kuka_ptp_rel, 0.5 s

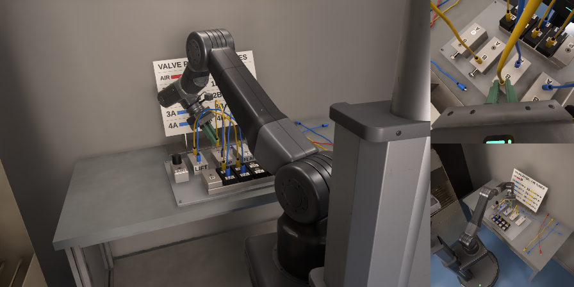R joints -25 63 49 -15 98 153, 635 132 87, -32 -44 -84, -81 59 0, 13. Torso joints 465. Base. Camera -451 244 523, 92 -9 -38, -13 -99 -7

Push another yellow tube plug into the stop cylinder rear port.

PTP_REL {A1 0.05, A2 0.11, A3 1.03, A4 0.01, A5 -1.11, A6 0.25}
GRIP(0.0)
